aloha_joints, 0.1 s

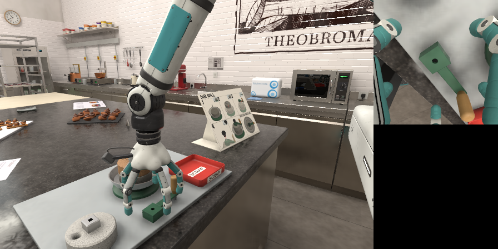R joints -9 44 104 1 31 102, 574 83 80, 0 1 -100, -6 -100 -1, 135, tips 0 -76 147, 72 -24 147, 44 61 147, -44 61 147, -72 -23 147. Torso joints 867. Camera 229 457 411, 51 -82 -27, -85 -53 -1
[-0.157, 0.776, 1.823, 0.011, 0.537, 1.778, 0.86, 0.000, -0.076, 0.147, 0.072, -0.024, 0.147, 0.044, 0.061, 0.147, -0.044, 0.061, 0.147, -0.072, -0.023, 0.147, 0.867]

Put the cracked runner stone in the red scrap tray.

[-0.155, 0.734, 1.827, 0.010, 0.577, 1.777, 0.86, 0.000, -0.076, 0.147, 0.072, -0.024, 0.146, 0.044, 0.061, 0.147, -0.045, 0.062, 0.147, -0.072, -0.023, 0.147, 0.867]
